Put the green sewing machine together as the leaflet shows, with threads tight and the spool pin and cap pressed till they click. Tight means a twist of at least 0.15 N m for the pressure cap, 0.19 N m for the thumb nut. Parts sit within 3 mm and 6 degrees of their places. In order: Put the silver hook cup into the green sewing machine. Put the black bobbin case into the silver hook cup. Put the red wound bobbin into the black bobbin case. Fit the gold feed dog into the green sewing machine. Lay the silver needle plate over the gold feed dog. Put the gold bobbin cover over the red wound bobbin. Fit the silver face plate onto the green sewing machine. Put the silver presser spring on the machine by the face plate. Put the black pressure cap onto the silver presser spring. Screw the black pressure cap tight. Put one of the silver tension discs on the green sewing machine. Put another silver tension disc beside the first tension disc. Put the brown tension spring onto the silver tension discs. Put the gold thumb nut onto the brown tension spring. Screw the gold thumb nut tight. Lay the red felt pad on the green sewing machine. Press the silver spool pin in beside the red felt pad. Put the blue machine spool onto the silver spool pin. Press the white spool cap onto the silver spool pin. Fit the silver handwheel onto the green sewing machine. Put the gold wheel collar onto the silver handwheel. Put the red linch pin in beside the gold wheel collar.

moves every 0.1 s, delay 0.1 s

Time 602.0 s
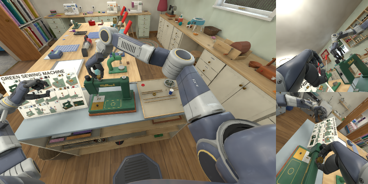C549 R443588356500600500400500509017t514528624i524559625m507561625r490542556l478542551e541550327 L388588332568541561471591471012t517472606i517434608m506457574r490460566l479461559e396612245 E489550

R502500499500518500500
R502499499500518500500e503486498
R502499499500519500500
R502499498500519500500
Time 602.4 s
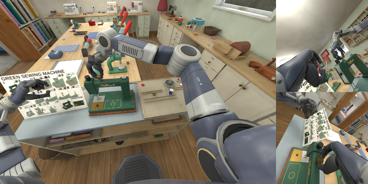C549 R443588356500600500405500532017t514528624i524559625m507561625r490542556l478542551e543546327 L388588332568541561471591471012t517472606i517434608m506457574r490460566l479461559e395612245 E489550

R502499498500518500500
R502499498500518499500t505522493r500501500
R502499498500518499500
R502499498501518500500e491487495
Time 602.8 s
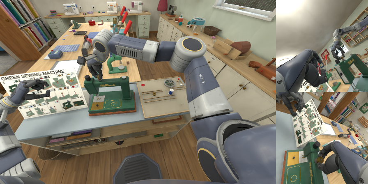C549 R443588356500600500418500557017t514528624i524559625m507561625r490542556l478542551e543540325 L388588332568541561471591471012t517472606i517434608m506457574r490460566l479461559e395612245 E489550

R501499498501518500500e489487495
R501499498500518500500e487489495
R501499499500518500500
R501499499500518499500
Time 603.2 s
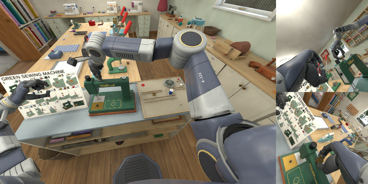C549 R443589356499600500436500577017t515528624i524560626m507561625r490543556l478542551e539535323 L388588332568541561471591471012t517472606i517434608m506457574r490460566l479461559e396613245 E489550

R501499499500518499500
R501499498500518500500
R501499498500518500500
R502499498500518500500e482496493
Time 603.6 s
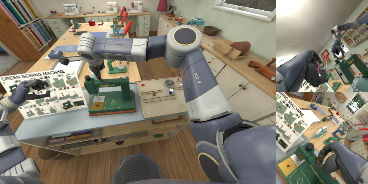C549 R443588356500600500460500592017t515528624i524559626m507560625r490543556l478542551e533532321 L388588332568541561471591471012t517472606i517434608m506457574r490460566l479461559e395612245 E489550

R502499498500518500500e482496493
R502499498500518500500e481499493
R501500498500518500500
R501500498500518500500
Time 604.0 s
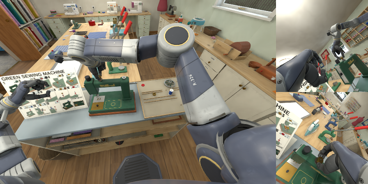C549 R443588356500600500486500599017t516528624i524560626m507560625r490543556l478542551e526531319 L388588332568541561471591471012t517472606i517434608m506457574r490460566l479461559e396612245 E489550

R501500498500518500500
R501500498500518499500
R501500498500518499500
R501500498500518500500
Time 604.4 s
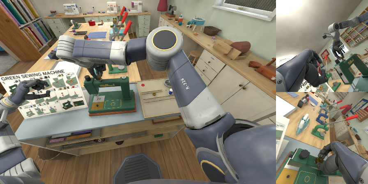C549 R443588356500600500514500599017t516528624i524560626m507560625r490543556l478542551e518532316 L388588332568541561471591471012t517472606i517434608m506457574r490460566l479461559e395612245 E489550

R502500498500517500500e479506490
R502500498500517500500e478506488
R501500499500518500500e476510488
R501500499500517500500e476513487
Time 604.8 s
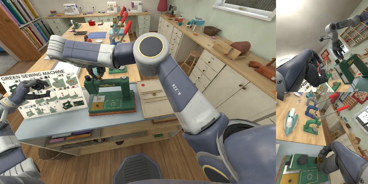C549 R443588356500600500540500592017t516528624i524560626m507560625r490543556l478542551e510534312 L388588332568541561471591471012t517472606i517434608m506457574r490460566l479461559e395612245 E489550

R501500498500514500500e479512487
R500500498500510500500e483510489
R500500498500505500500
hold
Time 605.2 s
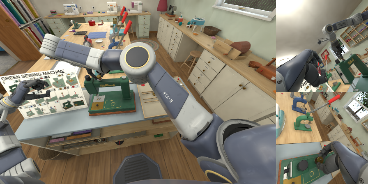C549 R443589356500600500560500580017t515528624i524560626m507561625r490543556l478542551e501539307 L388588332568541561471591471012t517472606i517434608m506457574r490460566l479461559e396612245 E489550

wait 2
Rt501512497i498494498m499494498
Rt500499500i500499500m500499500
Rt500498500i500501500m500501500
R501500498t500497500i500502500m501502500
Rt500497500i500504500m500503500
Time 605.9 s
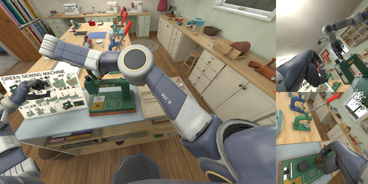C549 R443589356500600500560499580021t515526624i525561626m506562626r490543556l478542551e501539306 L388588332568541561471591471012t517472606i517434608m506457574r490460566l479461559e395613245 E489550

Rt500493500i500511499m500509499r500499502l500499501
Rt500497500i499511499m500510499r500497503l501497503
Ri499506499m500507499r500499505l500499504
Rm500502500r500499504l500499503
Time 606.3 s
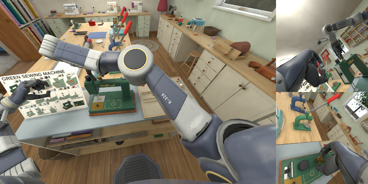C549 R443589356500600500560500580034t515521624i524570625m507570625r490542558l478541552e501539307 L388588332568541561471591471012t517472606i517434608m506457574r490460566l479461559e396613245 E489550

Ri500499500m500499500l500501504
R502499499500498500500r500500502l501499505
R502499499500495500500r500500502
R502499499500490500500r500500502
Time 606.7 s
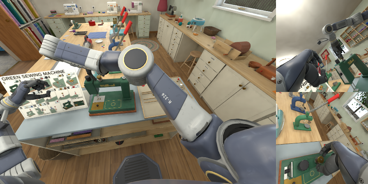C549 R443589356500600500559500581035t515522624i524572625m507572625r490541562l478540557e501539307 L388588332568541561471591471012t517472606i517434608m506457574r490460566l479461559e396613245 E489550

R502499499500485500500r500500502
R503499500500483501500r500500502
R502499499500482501500r500500502
R501498499500482500500
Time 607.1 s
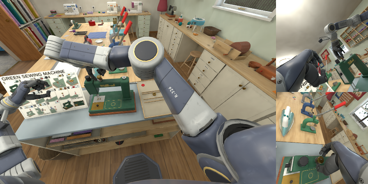C549 R443589356500600500541500591035t515522624i524572625m507572625r490541564l479539559e509536312 L388588332568541561471591471012t517472606i517434608m506457574r490460566l479461559e396613245 E489550

R501498498500482500500e517492507
R502500498500482500500e518492507
R502500499500482500500e518495507
R501499499500482501500
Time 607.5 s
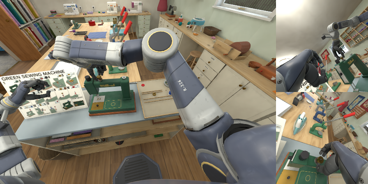C549 R443589356501600500511500599035t515522624i524572625m507572625r490541566l479539559e519532316 L388588332568541561471591471012t517472606i517434608m506457574r490460566l479461559e396613245 E489550

R501499499500482501500
R501499499500482500500
R501499499500483500500
R501499499500483500500
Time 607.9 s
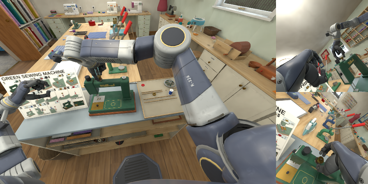C549 R443589356500600500487500599035t515522624i524572625m507572625r490541566l479539559e525531319 L388588332568541561471591471012t517472606i517434608m506457574r490460566l479461559e395612245 E489550

R502500499500482500500e516501505
R502499499500482501500e516501505
R502499499500482501500e515504506
R501499499499482500500
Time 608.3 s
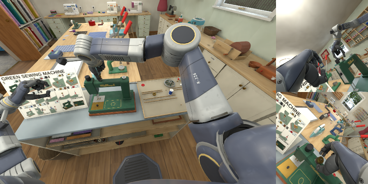C549 R443588356500600501461500592035t515522624i524572625m507572625r490541566l479539559e532531321 L388588332568541561471591471012t517472606i517434608m506457574r490460566l479461559e396612245 E489550

R501499499499482500500
R501499499500482500500
R502500499500483501500
R502499499500483501500e509509505
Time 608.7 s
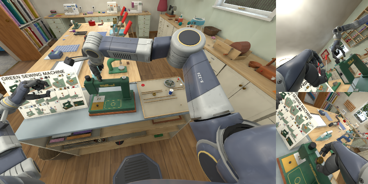C549 R443588356501600500437500578035t515522624i524572625m507572625r490541566l479539559e538535323 L388588332568541561471591471012t517472606i517434608m506457574r490460566l479461559e395612245 E489550

R502499498500482500500e507510504
R502499499500482500500e506512504
R502500499500482500500
R501500499500482500500
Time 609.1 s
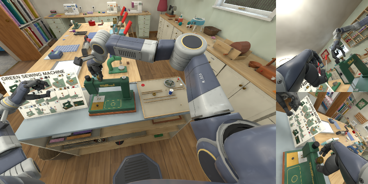C549 R443588356500600500419500558035t515522624i524572625m507572625r490541566l479539559e542539325 L388588332568541561471591471012t517472606i517434608m506457574r490460566l479461559e395613245 E489550

R501500499500482500500
R502499499500482500500
R502499499500482500500
R502499498500482501500
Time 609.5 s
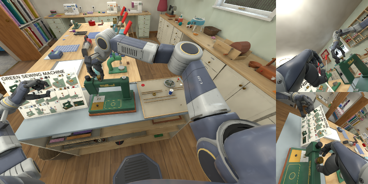C549 R443588356500600500405500531035t515522624i524572625m507572625r490541566l479539559e542547327 L388588332568541561471591471012t517472606i517434608m506457574r490460566l479461559e395612245 E489550

R501500498500482501500e492509501
R501500499500482500500
R501499498500482500500
R502500498500482500500
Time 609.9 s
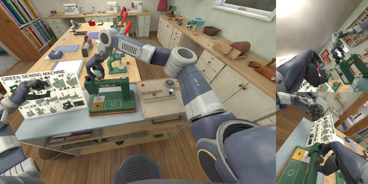C549 R443589356500600500400500507035t515522624i524572625m507572625r490541566l479539559e540550327 L388588332568541561471591471012t517472606i517434608m506457574r490460566l479461559e395613245 E489550

R502500498500482500500
R502499499500482500500
R502499499500482500500
R502500499501484500500
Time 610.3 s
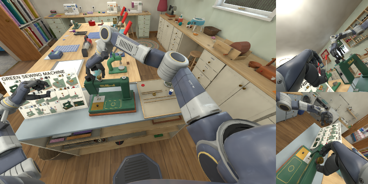C549 R443589356500600500402500479035t515522624i524572625m507572625r490541566l479539559e533553326 L388588332568541561471591471012t517472606i517434608m506457574r490460566l479461559e396613245 E489550

R502500499501488500500
R502499499500493500500
R502499498500497500500
hold
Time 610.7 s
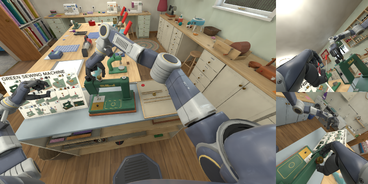C549 R443589356500600500408500461035t515522624i524572625m507572625r490541566l479539559e527553325 L388588332568541561471591471012t517472606i517434608m506457574r490460566l479461559e396613245 E489550

R502499499
hold
hold
Rt500505500i500496500m500496500
hold
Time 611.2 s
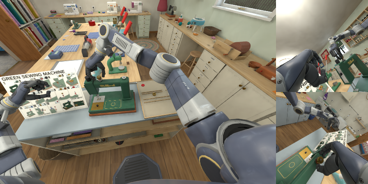C549 R443589356500600500408500461033t515523624i524571625m507571625r490541566l479539559e526553324 L388588332568541561471591471012t517472606i517434608m506457574r490460566l479461559e396613245 E489550

Rm500496500
Rt500504500i500496500m500496500
Rt500504500m500496500
Rt500499500i500496500m500496500
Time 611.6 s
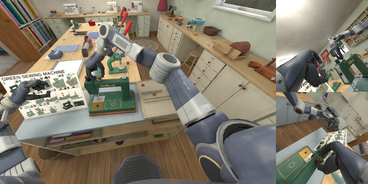C549 R443589356500600500408500461023t515527624i524566625m507565625r490541566l479539559e526553324 L388588332568541561471591471012t517472606i517434608m506457574r490460566l479461559e396613245 E489550

Ri500496500m500496500
Rm500496501
Ri500496500m500501500
Ri500496500
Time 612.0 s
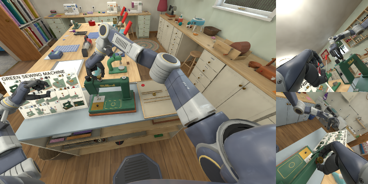C549 R443589356500600500408500461022t515525624i524562625m507562626r490541566l479539559e526553324 L388588332568541561471591471012t517472606i517434608m506457574r490460566l479461559e396613245 E489550

Ri500496500
Rt501508499i499498499m499495499
Rt502518495i498494497m499490497r500500497l500500498
Rt502519495i498493497m499490497
